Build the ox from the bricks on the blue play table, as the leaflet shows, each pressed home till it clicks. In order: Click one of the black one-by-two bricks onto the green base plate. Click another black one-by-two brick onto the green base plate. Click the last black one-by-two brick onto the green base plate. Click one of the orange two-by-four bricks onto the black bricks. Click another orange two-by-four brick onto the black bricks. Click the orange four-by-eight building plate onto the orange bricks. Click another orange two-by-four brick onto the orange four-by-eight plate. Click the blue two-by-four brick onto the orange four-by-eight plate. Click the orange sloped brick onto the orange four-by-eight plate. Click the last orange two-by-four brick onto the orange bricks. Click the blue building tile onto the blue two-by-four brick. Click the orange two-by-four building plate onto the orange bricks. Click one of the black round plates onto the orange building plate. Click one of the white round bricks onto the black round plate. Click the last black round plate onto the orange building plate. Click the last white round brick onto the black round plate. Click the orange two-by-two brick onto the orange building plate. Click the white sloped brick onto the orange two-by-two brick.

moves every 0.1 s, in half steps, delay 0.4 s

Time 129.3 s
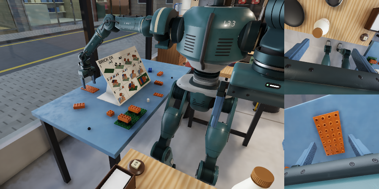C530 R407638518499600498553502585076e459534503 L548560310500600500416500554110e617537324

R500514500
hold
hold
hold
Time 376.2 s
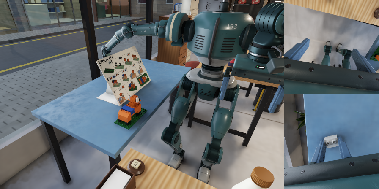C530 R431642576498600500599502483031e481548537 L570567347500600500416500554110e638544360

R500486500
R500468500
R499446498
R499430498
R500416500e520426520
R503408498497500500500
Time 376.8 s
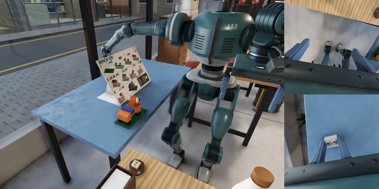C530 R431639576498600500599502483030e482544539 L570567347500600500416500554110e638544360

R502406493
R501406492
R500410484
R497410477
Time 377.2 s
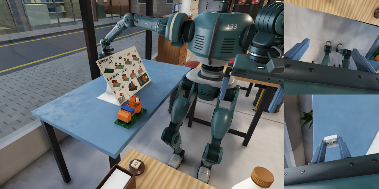C530 R431622576497600500599503483030e486529543 L570567347500600500416500554110e638544360

R493410472
R492410471
R491412469
R492414471
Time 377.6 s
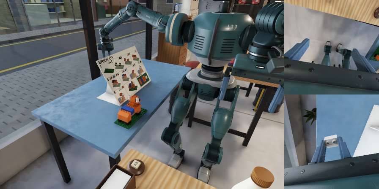C530 R431603572497600500598503483030e490514543 L570567347500600500416500554110e638544360

R496424472
R499436476e517466492
R499454483
R500470490
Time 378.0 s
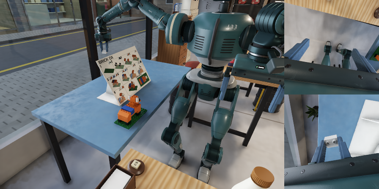C530 R430586567497600500598503483030e493505540 L570567347500600500416500554110e638544360

hold
hold
R500500500
hold
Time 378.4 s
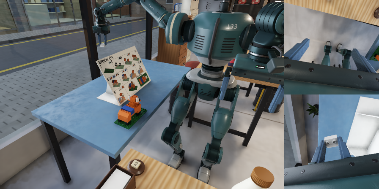C530 R430573562498600499599502483030e497498538 L570567347500600500416500554110e638544360

hold
Re508508517
Re516516533
Re518520539
Re517524538
Re515528539
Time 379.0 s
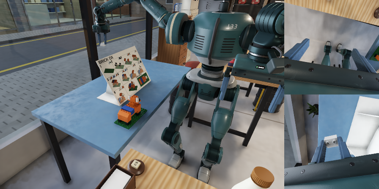C530 R430573562498600499599502483030e497498539 L570567347500600500416500554110e638544360

Re514530537
Re513532536
Re513536533
Re511538530
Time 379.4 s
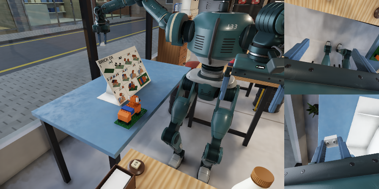C530 R430573562498600499599502483030e501503547 L570567347500600500416500554110e638544360

Re508540527
Re505544526
Re504546525
Re502542519
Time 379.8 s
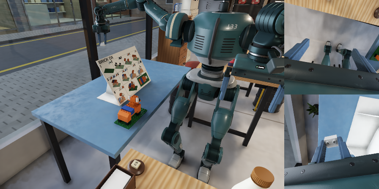C530 R430573562498600499598502483030e504510554 L570567347500600500416500554110e638544360

hold
R500500500
hold
hold
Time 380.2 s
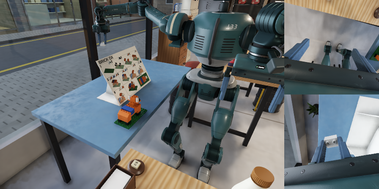C530 R429573562497600499599502483030e505519559 L570567347499600500416500554110e638544360

R504500492500494500500
R506498482500488500500
R513496467500480500500
R518496458500474500500e516498510
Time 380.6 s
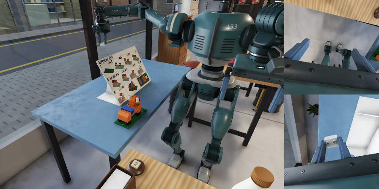C530 R430573562498600499598502483030e505520559 L570567347500600500416500554110e638544360

R520496451500468500500
R521496446500464500500
R521496446500462500500
R520496444499462498500
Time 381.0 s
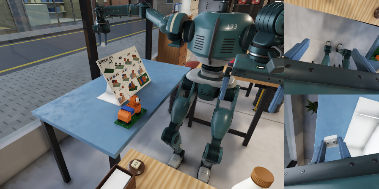C530 R432572556498600499600502496030e507519560 L570567347500600500416500554110e638544360

R521496446499464498500
R522496444500464500500
R522496444500464500500
R522496444499464498500e500506503
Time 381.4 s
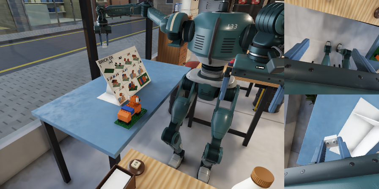C530 R436571545498600499597502523030e510518562 L570567347500600500416500554110e638544360

R520496444499462498500
R520494444500462500500
R521496443500464500500
R522496444500464500500
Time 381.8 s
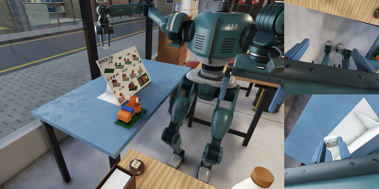C530 R441571534498600499589502545030e511517562 L570567347500600500416500554110e638544360

R521496446500464500500
R521494446499464498500
R522494444499462498500e484514492
R522496444500462500500
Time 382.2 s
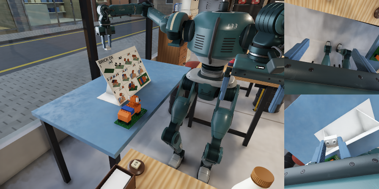C530 R446570521499600499572502570030e509518561 L570567347500600500416500554110e638544360

R522500447500464500500
R524502453500464500500
R524506456499464498500
R524506459499464498500
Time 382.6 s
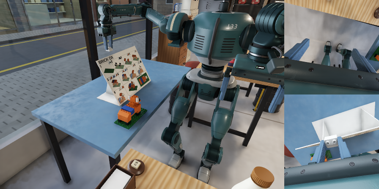C530 R450569509499600498550502587030e506520560 L570567347500600500416500554110e638544360

R525508460500464500500
R525508460500462500500
R524508459500462500500
R524508459499464498500
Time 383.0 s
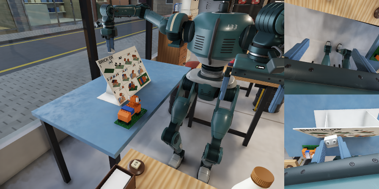C530 R455569500500600498526502597030e503521558 L570567347500600500416500554110e638544360

R525508460500464500500
R525508460500464500500
R525508460500464500500
R526508459499464498500e474522483
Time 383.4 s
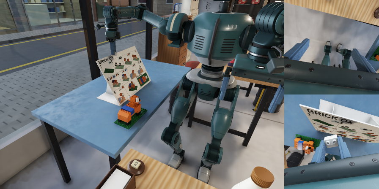C530 R460571493500600498502501600030e500523556 L570567347500600500416500554110e638544360

R525508457499462498500
R525508457500464500500
R525510457500464500500
R525508457498464501500
